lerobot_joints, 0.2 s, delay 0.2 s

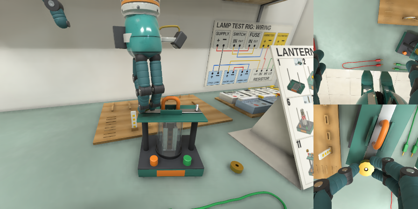R joints 103 46 -88 100 101 -77 -113, 435 -67 977, 0 0 -100, -99 -11 0, 16, tips 0 -18 146, 12 14 146, -12 16 147. L joints 103 53 -66 92 -75 102 -27, 461 130 1123, 0 0 -100, 0 -100 0, 126, tips 0 75 145, 12 -74 147, -12 -74 147. Torso joints 487. Base. Head -16 24. Camera 197 -25 1078, 88 -25 -41, -27 -96 0
{"right_j1.pos": 103.0, "right_j2.pos": 46.0, "right_j3.pos": -88.0, "right_j4.pos": 100.3, "right_j5.pos": 101.0, "right_j6.pos": -77.4, "right_j7.pos": -112.9, "right_grip.pos": 13, "right_thumb_x.pos": 0.0, "right_thumb_y.pos": -18.3, "right_thumb_z.pos": 145.6, "right_index_x.pos": 11.5, "right_index_y.pos": 14.1, "right_index_z.pos": 146.1, "right_middle_x.pos": -11.5, "right_middle_y.pos": 16.2, "right_middle_z.pos": 146.5, "left_j1.pos": 102.6, "left_j2.pos": 53.3, "left_j3.pos": -66.1, "left_j4.pos": 91.8, "left_j5.pos": -75.2, "left_j6.pos": 101.9, "left_j7.pos": -26.8, "left_grip.pos": 100, "left_thumb_x.pos": 0.0, "left_thumb_y.pos": 75.1, "left_thumb_z.pos": 145.4, "left_index_x.pos": 11.5, "left_index_y.pos": -74.1, "left_index_z.pos": 146.5, "left_middle_x.pos": -11.5, "left_middle_y.pos": -74.1, "left_middle_z.pos": 146.5, "t1.pos": 486.6, "forward.pos": 0.0, "left.pos": 0.0, "turn_left.pos": 0.0, "pan.pos": -15.9, "tilt.pos": 24.0}

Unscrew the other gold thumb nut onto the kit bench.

{"right_j1.pos": 105.1, "right_j2.pos": 45.8, "right_j3.pos": -90.0, "right_j4.pos": 99.6, "right_j5.pos": 102.8, "right_j6.pos": -76.4, "right_j7.pos": -81.9, "right_grip.pos": 21, "right_thumb_x.pos": 0.0, "right_thumb_y.pos": -23.6, "right_thumb_z.pos": 145.3, "right_index_x.pos": 11.5, "right_index_y.pos": 21.5, "right_index_z.pos": 146.3, "right_middle_x.pos": -11.5, "right_middle_y.pos": 22.4, "right_middle_z.pos": 146.7, "left_j1.pos": 102.6, "left_j2.pos": 53.3, "left_j3.pos": -66.1, "left_j4.pos": 91.8, "left_j5.pos": -75.2, "left_j6.pos": 101.9, "left_j7.pos": -26.9, "left_grip.pos": 100, "left_thumb_x.pos": 0.0, "left_thumb_y.pos": 75.1, "left_thumb_z.pos": 145.4, "left_index_x.pos": 11.5, "left_index_y.pos": -74.1, "left_index_z.pos": 146.5, "left_middle_x.pos": -11.5, "left_middle_y.pos": -74.1, "left_middle_z.pos": 146.5, "t1.pos": 486.4, "forward.pos": 0.0, "left.pos": 0.0, "turn_left.pos": 0.0, "pan.pos": -15.9, "tilt.pos": 24.0}
